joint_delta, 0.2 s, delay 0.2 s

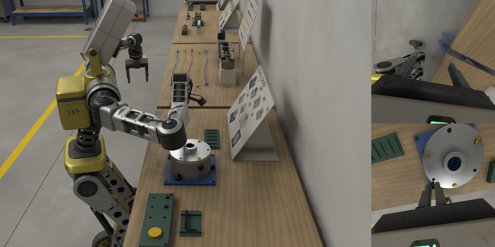R joints 89 53 -75 127 98 -102 92, 336 -181 152, 0 0 -100, -29 -96 0, 11. L joints 125 102 -101 139 -77 110 -53, 234 358 165, 0 0 -100, 100 -7 0, 80. Torso joints 404. Base. Camera 51 -1472 912, 20 85 -48, 97 -24 -2

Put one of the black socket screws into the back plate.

R495503498503494505499489 B500500500
